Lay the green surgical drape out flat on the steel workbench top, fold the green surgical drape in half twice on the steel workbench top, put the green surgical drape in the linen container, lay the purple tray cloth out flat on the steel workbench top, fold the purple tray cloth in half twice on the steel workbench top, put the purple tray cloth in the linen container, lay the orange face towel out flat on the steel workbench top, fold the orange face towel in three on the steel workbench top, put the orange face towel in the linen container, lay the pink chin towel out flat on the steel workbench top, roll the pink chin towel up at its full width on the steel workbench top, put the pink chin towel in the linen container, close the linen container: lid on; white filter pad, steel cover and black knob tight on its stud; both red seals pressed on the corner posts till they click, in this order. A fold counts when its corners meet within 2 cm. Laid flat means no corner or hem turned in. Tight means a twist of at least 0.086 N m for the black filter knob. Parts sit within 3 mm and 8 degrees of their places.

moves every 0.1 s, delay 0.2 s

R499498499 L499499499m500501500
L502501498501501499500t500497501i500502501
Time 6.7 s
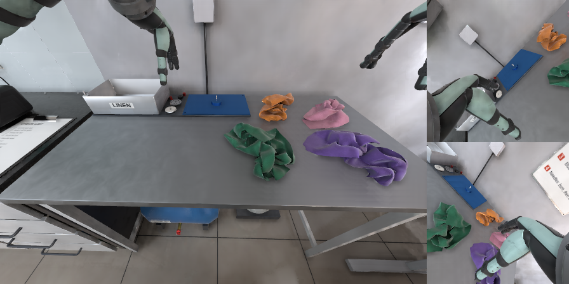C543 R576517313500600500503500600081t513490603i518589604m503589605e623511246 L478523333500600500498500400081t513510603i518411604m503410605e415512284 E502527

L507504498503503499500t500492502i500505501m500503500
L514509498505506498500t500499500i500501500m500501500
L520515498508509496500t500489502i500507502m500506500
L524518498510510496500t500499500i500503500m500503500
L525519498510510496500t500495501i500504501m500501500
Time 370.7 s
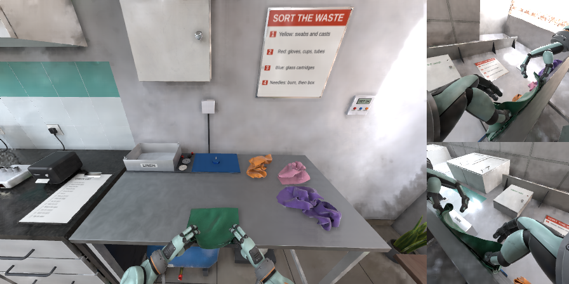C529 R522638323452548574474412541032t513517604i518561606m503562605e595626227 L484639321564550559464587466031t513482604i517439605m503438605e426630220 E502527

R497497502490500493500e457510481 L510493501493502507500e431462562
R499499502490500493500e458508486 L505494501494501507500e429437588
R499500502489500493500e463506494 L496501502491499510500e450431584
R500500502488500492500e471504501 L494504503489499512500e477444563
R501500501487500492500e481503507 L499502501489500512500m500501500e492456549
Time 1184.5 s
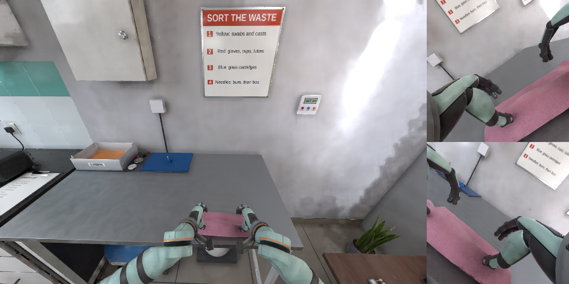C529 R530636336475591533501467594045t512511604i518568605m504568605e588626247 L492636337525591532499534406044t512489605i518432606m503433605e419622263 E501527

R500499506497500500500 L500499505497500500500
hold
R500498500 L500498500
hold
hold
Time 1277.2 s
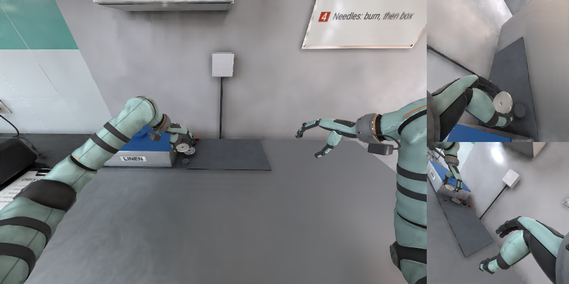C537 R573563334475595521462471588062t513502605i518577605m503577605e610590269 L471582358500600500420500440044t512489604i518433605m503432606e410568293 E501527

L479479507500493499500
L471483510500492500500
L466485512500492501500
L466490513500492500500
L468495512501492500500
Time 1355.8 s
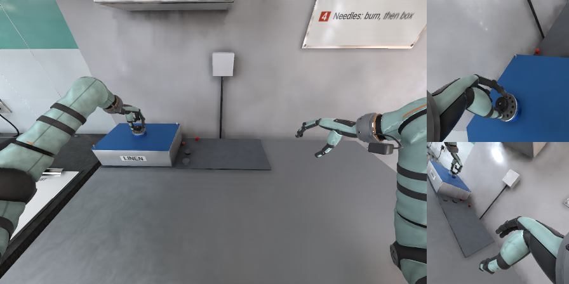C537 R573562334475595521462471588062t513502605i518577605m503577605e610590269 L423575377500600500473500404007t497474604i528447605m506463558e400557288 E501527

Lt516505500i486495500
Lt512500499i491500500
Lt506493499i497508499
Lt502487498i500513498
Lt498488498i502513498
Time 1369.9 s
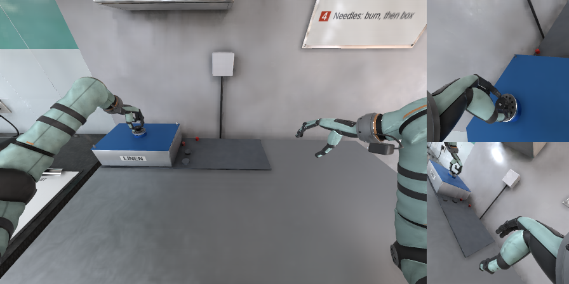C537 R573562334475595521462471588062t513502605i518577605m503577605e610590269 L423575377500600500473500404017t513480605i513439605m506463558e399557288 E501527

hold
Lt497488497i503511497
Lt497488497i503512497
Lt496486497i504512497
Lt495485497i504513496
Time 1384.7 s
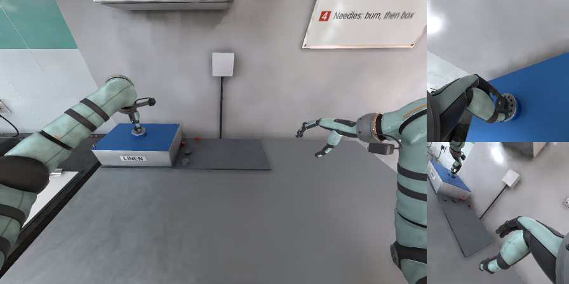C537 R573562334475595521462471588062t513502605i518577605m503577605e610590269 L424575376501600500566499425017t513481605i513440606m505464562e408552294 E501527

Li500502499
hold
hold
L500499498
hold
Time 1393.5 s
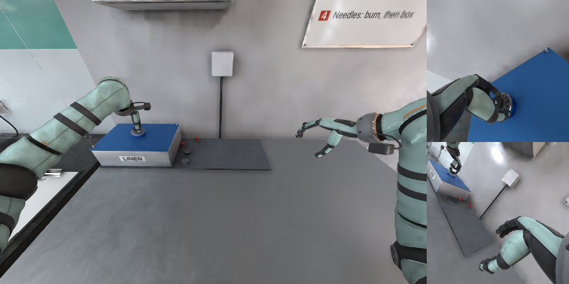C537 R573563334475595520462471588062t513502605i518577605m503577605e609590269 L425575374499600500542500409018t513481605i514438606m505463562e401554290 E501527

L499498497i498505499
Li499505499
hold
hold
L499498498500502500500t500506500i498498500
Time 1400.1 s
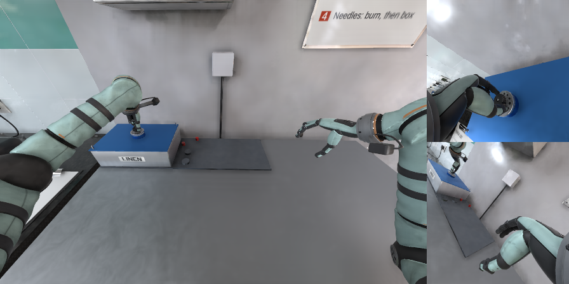C537 R573562334475595521462471588062t513502605i518577605m503577605e610590269 L424575374500600499570500428010t513470605i512430605m505463562e407552293 E501527

Lt500498499i500503500
Lt501494497i501507499m500500498
Lt501495498i501506500m500500497
Lt501494498i501506500
Li500506500m500500497
Lm500500497
Lt500495498
hold
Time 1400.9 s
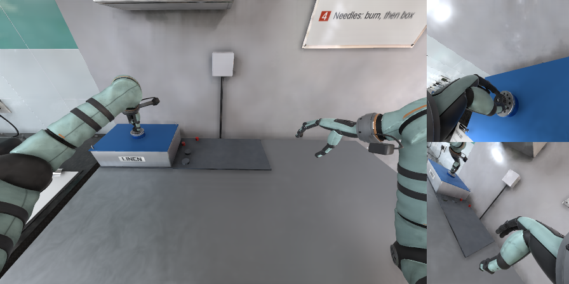C537 R573562334475595521462471588062t513502605i518577605m503577605e610590269 L424575374500600500570500428007t513467604i513432605m505463559e407552293 E501527

Lm500500498
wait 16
L500499498500507500500
L500499498500519500500
L499498498500527499500
L499498498500530499500t501494499
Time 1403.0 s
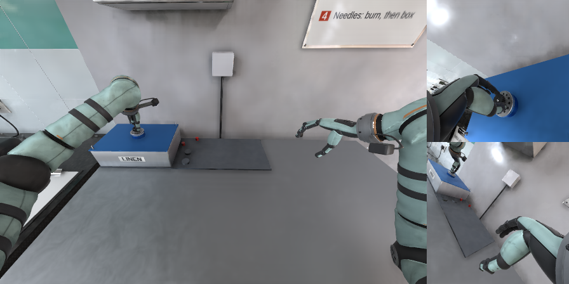C537 R573562334475595521462471588062t513502605i518577605m503577605e610590269 L424575374499600499563500423006t513466604i513432605m505463556e406553293 E501527

L499498498501531500500t500493498i501506499m500500499
L499498499501531500500t500492497i501507499
L499499499500531499500t499491496i501507499m500499498
L499499499500530499500t499491496i501506499
L499498498500530500500t499491496i501506499
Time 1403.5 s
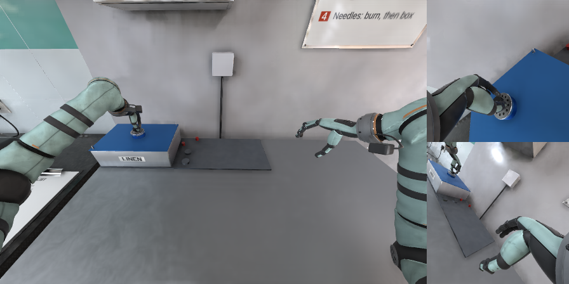C537 R573562334475595521462471588062t513502605i518577605m503577605e610590269 L424575374499600500505500400001t514463603i513438605m505463554e397557287 E501527

L499498498500530500500t499493497i500506499m500500499
L498498499500530499500t499492498i500505500
L500498499500530499500t499493498i500504499
L501499499500524500500t498495499
Lt498496499i500504499
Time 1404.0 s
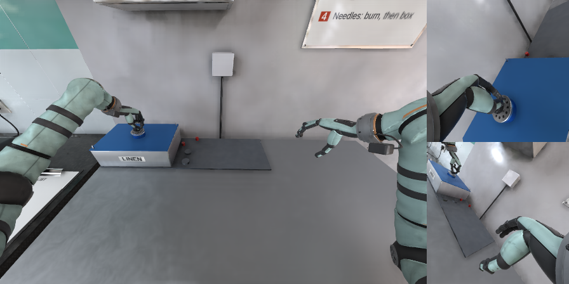C537 R573562334475595521462471588062t513502605i518577605m503577605e610590270 L424575374500600500455500411000t516456601i514444604m505462553e398558287 E501527

L500498498501503500500t499496499
L500498498500500500500
Lt499497499i501504499
L500499499500499500500i501505499
hold
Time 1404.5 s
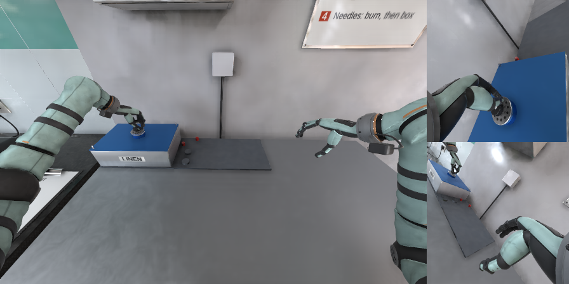C537 R573562334475595521462471588062t513502605i518577605m503577605e610590269 L424575374499600500442500419000t515454601i513445604m505462553e400558289 E501527

hold
Lt498520503i499500501m500501507
Lt498525503i499494501
Lt498530503i499488501
Lt498529501i500486501m500499503
Lm500500503
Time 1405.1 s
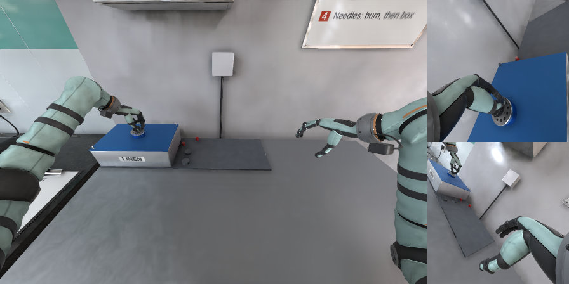C537 R573562334475595521462471588062t513502605i518577605m503577605e610590269 L424575374499600500442500418000t515464603i513445605m505463558e400558289 E501527

Lt500509500i500495500
Lt500502500
hold
hold
hold
hold
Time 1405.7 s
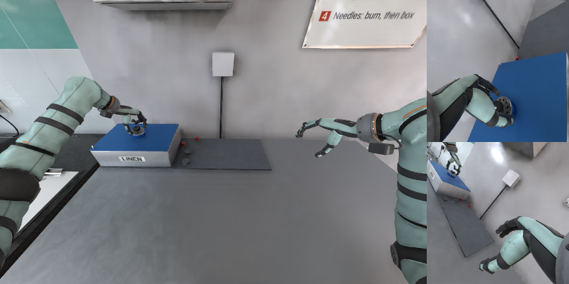C537 R573562334475595521462471588062t513502605i518577605m503577605e610590269 L424575374499600500442500418031t513491605i513431605m505463562e400558289 E501527

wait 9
L500498498500496500500
L500498498500485500500
L499499499500475500500
L499499499500470500500
L499498498500469500500
L499498498500470500500
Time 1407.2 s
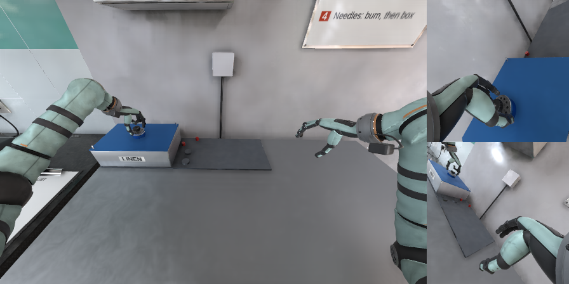C537 R573562334475595521462471588062t513502605i518577605m503577605e610590269 L424575374499600500467499406031t513491605i513431605m505463562e398558287 E501527

L500498499500470500500
L501498499500470500500
L500498499500470500500
L500499499500474500500
L499498498500485500500
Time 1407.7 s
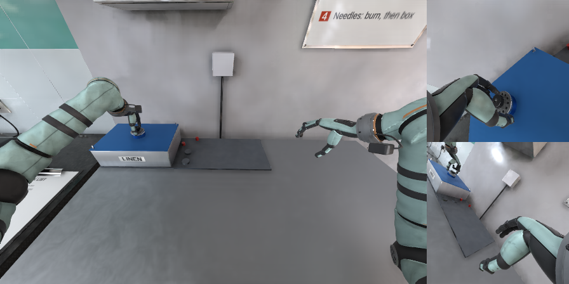C537 R573562334475595521462471588062t513502605i518577605m503577605e610590269 L424575373500600499529499404031t513491605i513430605m505463562e399555288 E501527

hold
hold
hold
L500499499i499502500
hold
hold
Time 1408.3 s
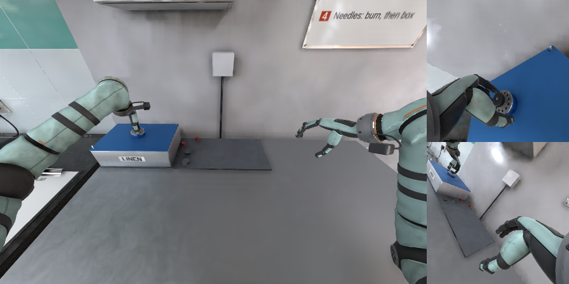C537 R573562334475595521462471588062t513502605i518577605m503577605e610590269 L424575373500600499542499409032t513491605i513430605m505463562e400554289 E501527

L499498498t500499500i500501500
Lt500495500
Li501500500
Lt500495500
Lt500496500
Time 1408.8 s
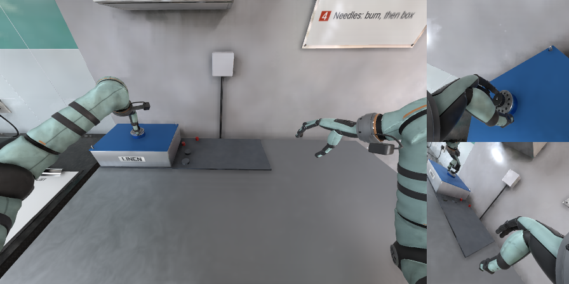C537 R573562334475595521462471588062t513502605i518577605m503577605e610590269 L424575373500600499542499409029t513489605i512430605m505463562e400554289 E501527

Lt500496500
Lt500496500
Lt500496500
Lt500496500
Lt499496500
Lt499496500
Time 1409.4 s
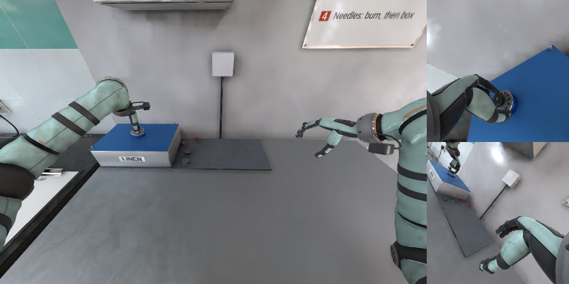C537 R573562334475595521462471588062t513502605i518577605m503577605e610590269 L424575373500600499542499409023t513482605i513430605m505463562e400554289 E501527

Lt500496500
Lt500496500
Lt500496500
hold
Lt500497500
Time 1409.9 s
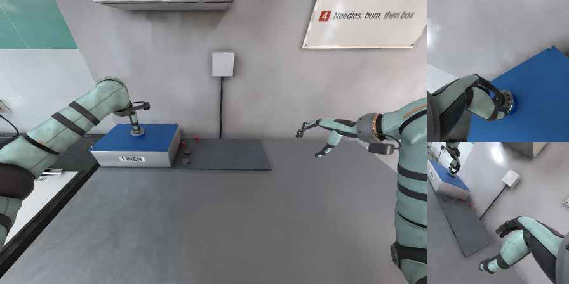C537 R573562334475595521462471588062t513502605i518577605m503577605e610590269 L424575373500600499542499409016t513476605i513430605m505463562e400554289 E501527

Lt500496500
Lt500496500
Lt500496500
Lt500496500
Lt500496500
Lt500496500
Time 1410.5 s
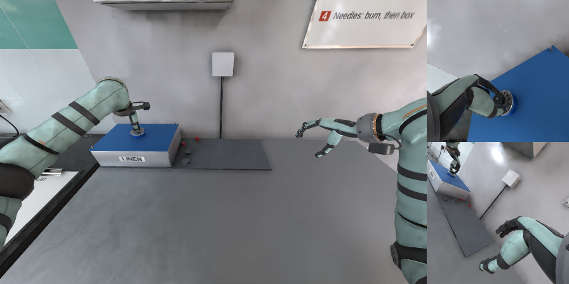C537 R573562334475595521462471588062t513502605i518577605m503577605e610590269 L424575373500600499542499409011t513470605i513430605m505463562e400554289 E501527

Lt500495500
Lt500497500
Lt500496498i500506500m500500499
Lt500495498i500507500m500500497
Li500508500
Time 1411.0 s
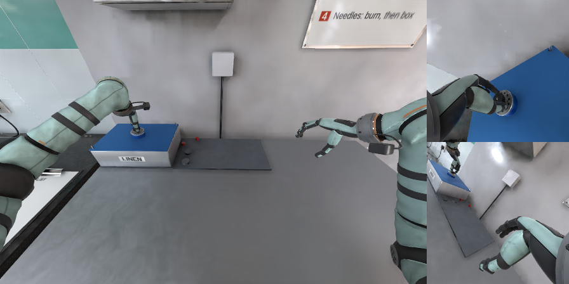C537 R573562334475595521462471588062t513502605i518577605m503577605e610590269 L424575373500600499542499409006t513466605i513430605m505463562e400554289 E501527

Lt500494498m500500497
Lm500500497
hold
Lm500500497
Li500508499
Lt500493497m500500498
Lm500499498
hold
Li501508499
Lm500500499
Lt501492497i501509499
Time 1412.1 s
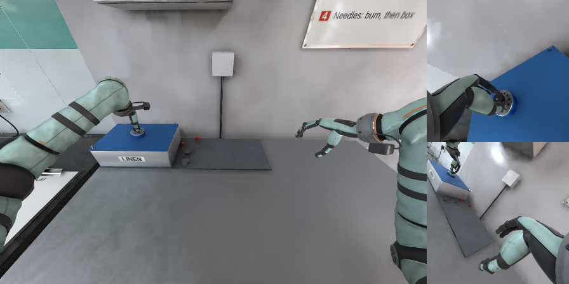C537 R573562334475595521462471588062t513502605i518577605m503577605e610590269 L424575373500600499542499409006t513466604i513432605m505462554e400554289 E501527

hold
hold
Lt500491497i500510499
Lm500500499
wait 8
L500498499501501500500
L500498499501505500500
L500498498500509500500
L500498498500511500500t501493498i501506500
L500498499500511500500t500495498m500500501
L500498499500510500500t499494498m500500502
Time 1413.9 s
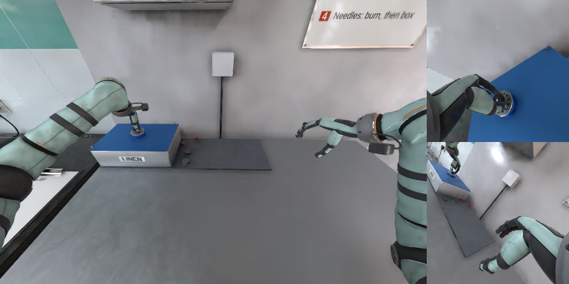C537 R573562334475595521462471588062t513502605i518577605m503577605e610590269 L424575373500600499535500406006t513466604i512432605m505462552e399554288 E501527

L500498499500510500500t499493498i501507500
L500499499500511500500t499491497i501508499m500500501
L500499498500511500500t499490496i501509499m500500499
L500499498500510500500t499489496i501510499
L500498499500510500500t500489496i501509499
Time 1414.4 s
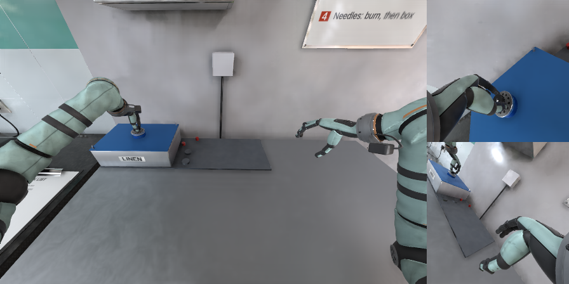C537 R573562334475595521462471588062t513502605i518577605m503577605e610590269 L423575373499600499515499401006t514466605i512432605m505462554e398555287 E501527

L499498499500511500500i501509499
L499498499501511499500t501489496
L500498498500510499500
L500499498500510500500
L500498499500511500500t500488496i501509499
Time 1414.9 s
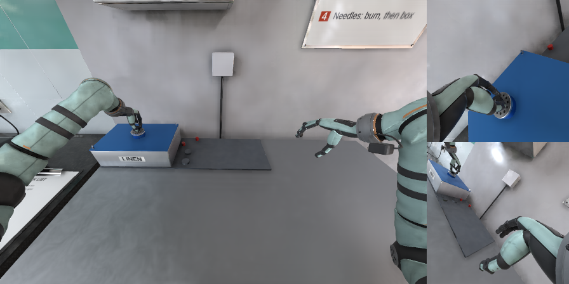C537 R573562334475595521462471588062t513502605i518577605m503577605e610590269 L423575373500600500493500400002t513464604i513436605m506463553e396557286 E501527

L500498499500511500500t499491497i500506499
L500498499500510500500t499493498i500504500
L500499499500510500500t500492497i500505499
L500499499500510500500t501491496i501506499
L499498499500510500500t501490496i501506499
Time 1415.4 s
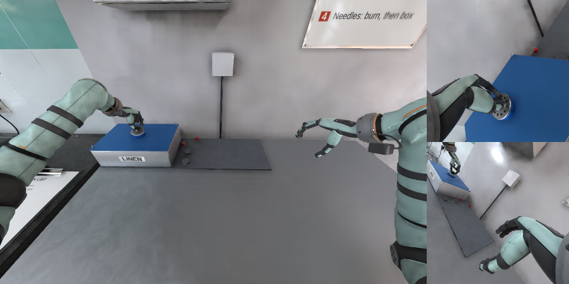C537 R573562334475595521462471588062t513502605i518577605m503577605e610590270 L423575373499600500473499404000t513463604i513438605m506463553e396558286 E501527

L499498499500511500500t501489496i500505499
L500498499501511500500
L500498499501510500500t500488496i500506499
L500498499500509500500t500488496
Li501506499
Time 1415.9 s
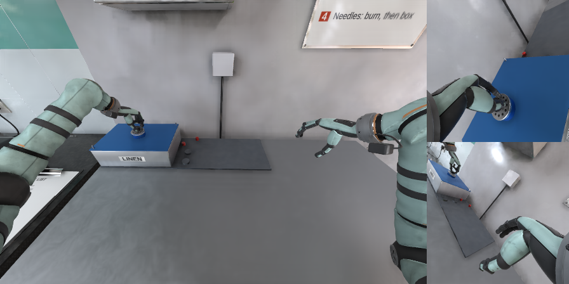C537 R573562334475595521462471588062t513502605i518577605m503577605e610590270 L423575373499600500455500411000t514461604i513442604m506463553e397558287 E501527

Lt499489497i500507499
hold
Lt498496498i500504499
Lt499496498
Lt498509502i501499500m500500502
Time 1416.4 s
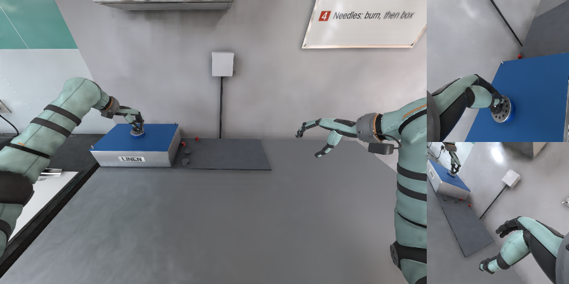C537 R573562334475595521462471588062t513502605i518577605m503577605e610590269 L423575373499600500448500415000t515454603i513445604m505462553e398558287 E501527

Lt498524504i500491501m500501505
Lt498532503i499487501m500501505
Lt497535501m500500505
Lm500500505
Lt499511499
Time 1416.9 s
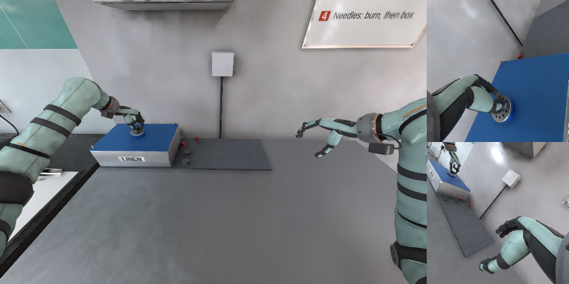C537 R573562334475595521462471588062t513502605i518577605m503577605e610590269 L423575373499600500448500414014t514475606i513435605m505463558e398558287 E501527

Lm500501503
hold
hold
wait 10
L500498500500498500500t500499500
L499498501500495500500
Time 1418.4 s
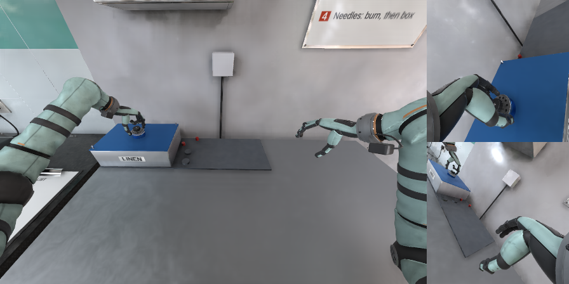C537 R573562334475595521462471588062t513502605i518577605m503577605e610590269 L423575373499600500448500414031t512491605i512431605m505464562e398558287 E501527

L498498503500491500500
L497498504500488500500
L498499503500487499500
L498498502500486499500
L499498501501486500500
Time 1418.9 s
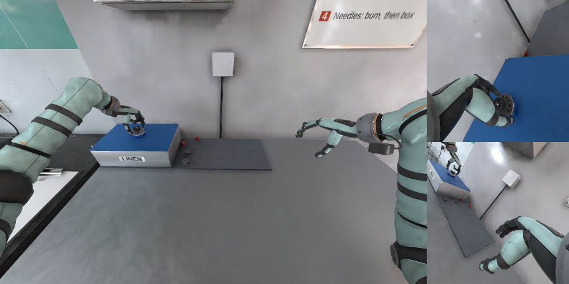C537 R573562334475595521462471588062t513502605i518577605m503577605e610590269 L422575375500600500462499408030t512490605i512431605m505464562e398557287 E501527

L499498500501486500500t500499500i500501500
L499498499500487500500
L499498500500487500500
L500498500500486500500
L500498499500486500500
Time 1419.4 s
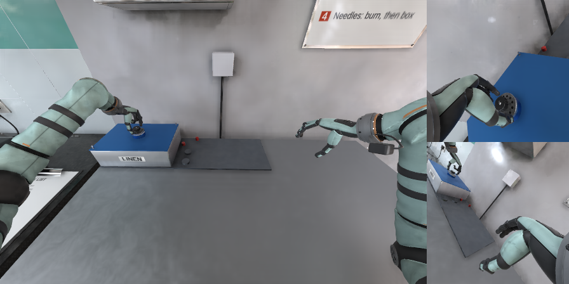C537 R573562334475595521462471588062t513502605i518577605m503577605e610590269 L422575376500600500485500401030t513490605i512432605m505464562e398557287 E501527

L500499499500487500500t501495500i501505500m500500499
L500499499500487500500t500499500i500501500m500499500
L500499499500486500500t500496500i500504500m500500499
L499498499500487501500t500501500i500499500m500500501
L500498499500490501500i500499500
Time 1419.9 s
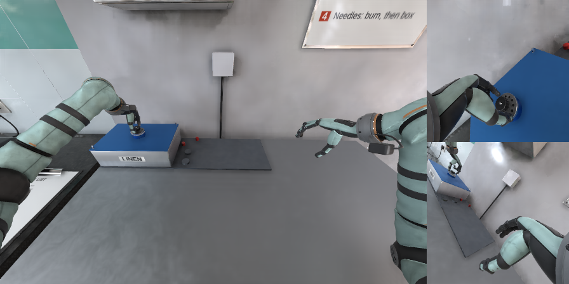C537 R573562334475595521462471588062t513502605i518577605m503577605e610590269 L422575376501600500511500401025t513487605i513435605m505464562e398555288 E501527

L501499499500494500500i500498500
L500499499500497500500
L500498498
L500498498
hold
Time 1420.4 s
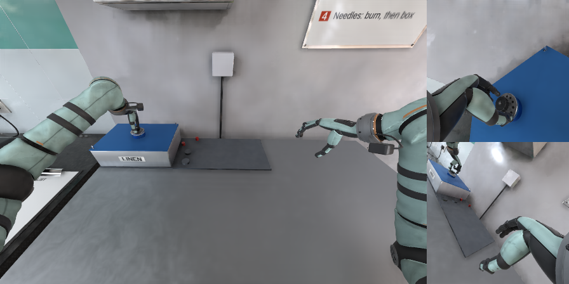C537 R573562334475595521462471588062t513502605i518577605m503577605e610590269 L421575376500600500528500404027t513488605i513434605m505464563e400555289 E501527

Lt500497500i500503500
Lt500495500i500505500
Lt500495500i500505500
Lt500495500i500505500
Lt500495500i500505500
Lt500495500i500506500
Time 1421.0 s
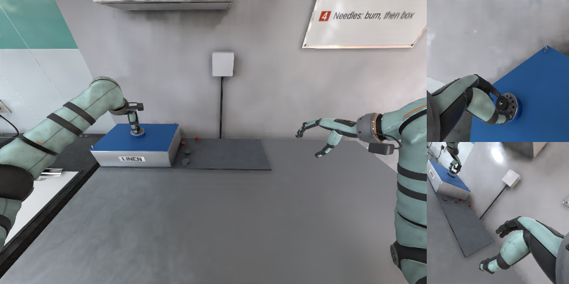C537 R573562334475595521462471588062t513502605i518577605m503577605e610590269 L421575376500600500527500404021t513485605i513437605m505464563e400555289 E501527

Lt500495500i500506500
Lt500495500i500506500
Lt500499499i500502499
Lt500491497i501509497m500500498
Lt501483495i503517494m500500497
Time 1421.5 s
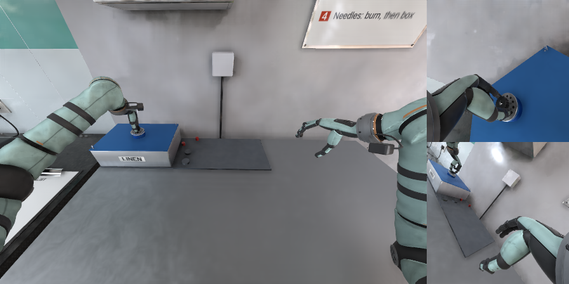C537 R573562334475595521462471588062t513502605i518577605m503577605e610590269 L421575376500600500527500404012t513478604i513444605m505463562e400554289 E501527

Lt502478493i504522492
Lm500500497
Lm500500497
hold
Lm500500497
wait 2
L501498499500503500500t502479493m500500498
L501498499500505500500
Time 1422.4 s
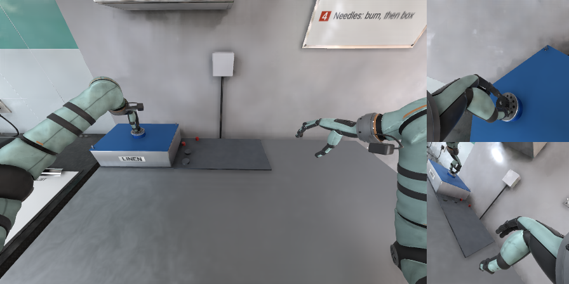C537 R573562334475595521462471588062t513502605i518577605m503577605e610590269 L421575376500600500528500404011t513478604i515445605m506463556e400555289 E501527

L500498499500506500500
L500498498501506500500m500499498
L500498498501506500500
L500498499500506500500
L500498499500506500500
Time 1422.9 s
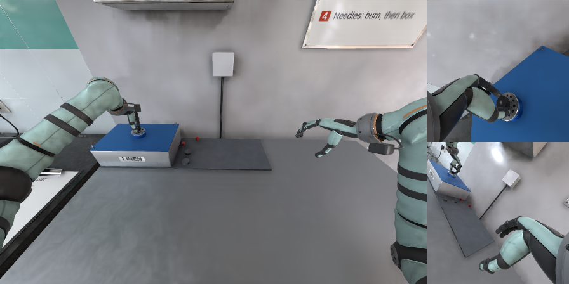C537 R573562334475595521462471588062t513502605i518577605m503577605e610590269 L421575376500600500519500402011t515478604i515445605m506463554e399555288 E501527

L500498499500506500500
L500498499500506500500
L501498499500506500500
L501498499500505500500
hold
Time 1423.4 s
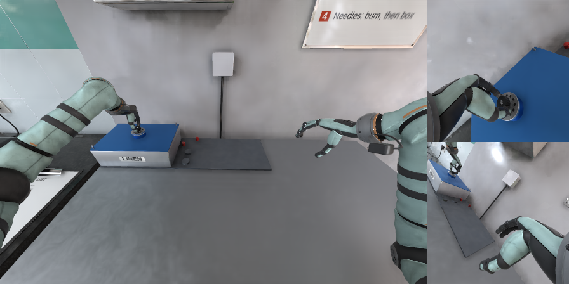C537 R573562334475595521462471588062t513502605i518577605m503577605e610590269 L421575376500600500508500400011t517478604i515445605m506462553e399556288 E501527

L501498498500502499500
L501498498500502499500
L500498499500503500500t497479493
hold
L501498499500502500500
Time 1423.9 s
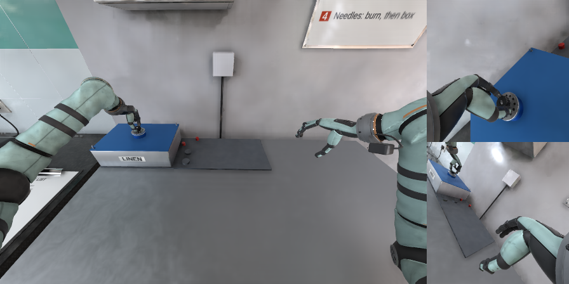C537 R573562334475595521462471588062t513502605i518577605m503577605e610590269 L421575376500600500502500400011t517478604i515445605m506462553e398556287 E501527

L501498499500502500500
L501498498501503500500
hold
L500498499500502500500
L501498499500503500500
